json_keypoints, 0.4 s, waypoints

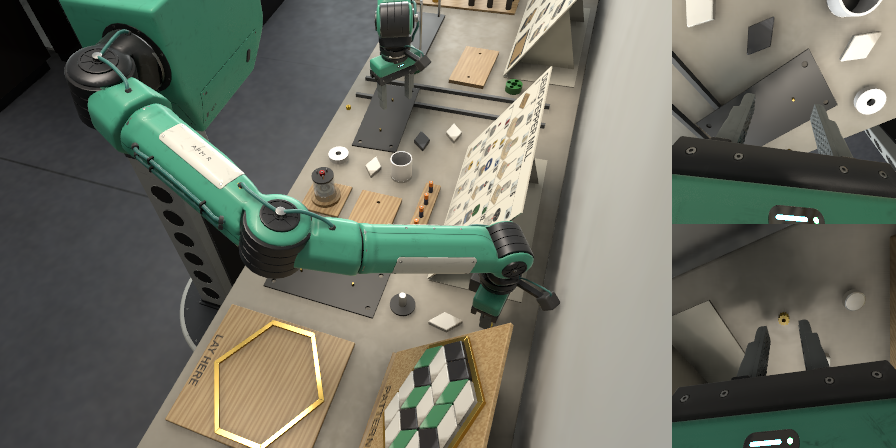R 755 -222 41, -1 0 -100, -17 -99 0, 32. L 417 249 131, 0 0 -100, -64 -77 0, 61. Base. Camera 764 -790 975, -31 57 -77, 92 37 -10
{"right": {"points": [755.4, -221.8, 160.7, 759.1, -196.1, 40.8, 750.3, -247.1, 40.7]}, "left": {"points": [417.2, 249.0, 251.2, 391.3, 218.0, 131.2, 443.4, 279.9, 131.3]}, "base": [0.0, 0.0, 0.000]}

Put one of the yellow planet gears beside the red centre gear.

{"right": {"points": [753.8, -221.9, 133.6, 757.7, -196.3, 13.6, 748.9, -247.4, 13.6]}, "left": {"points": [417.6, 249.1, 251.0, 391.6, 218.2, 131.0, 443.7, 280.1, 131.1]}}
